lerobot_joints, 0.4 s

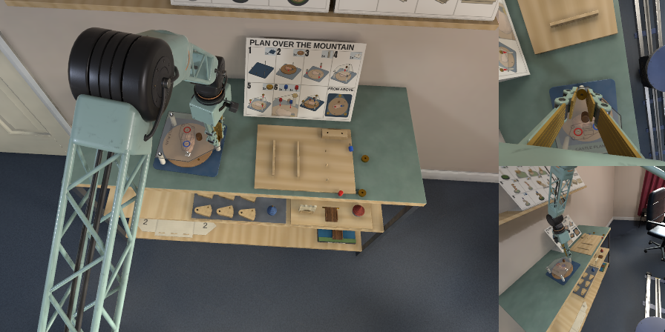R joints 9 54 88 -1 38 103, 894 -147 917, 0 -1 -100, -93 37 0, 25. Torso joints 224. Base. Camera 219 -289 2021, 46 2 -89, 6 -100 1
{"j1.pos": 9.4, "j2.pos": 53.9, "j3.pos": 88.1, "j4.pos": -0.9, "j5.pos": 38.0, "j6.pos": 102.8, "grip.pos": 14, "t1.pos": 224.3, "forward.pos": 0.0, "left.pos": 0.0, "turn_left.pos": 0.0}

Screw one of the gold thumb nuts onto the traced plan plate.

{"j1.pos": 9.5, "j2.pos": 53.8, "j3.pos": 88.3, "j4.pos": -0.3, "j5.pos": 37.6, "j6.pos": 139.2, "grip.pos": 10, "t1.pos": 224.3, "forward.pos": 0.0, "left.pos": 0.3, "turn_left.pos": 0.0}
